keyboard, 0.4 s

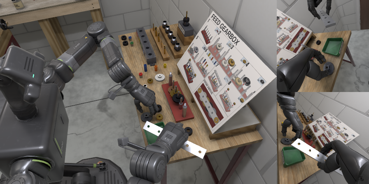R 54 644 352, 20 93 31, 51 -37 77, 26, tips 15 25 124, 24 66 125, 6 67 125, -10 43 56, -22 42 51. L -41 734 535, 0 100 0, -90 0 44, 30, tips 15 -24 125, 24 -69 125, 6 -70 125, -10 -40 66, -21 -39 59. Base. Camera 782, -8 74 66, 99 10 0

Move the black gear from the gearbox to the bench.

R> x15 L> d9 r58 w2 little 0 0 1
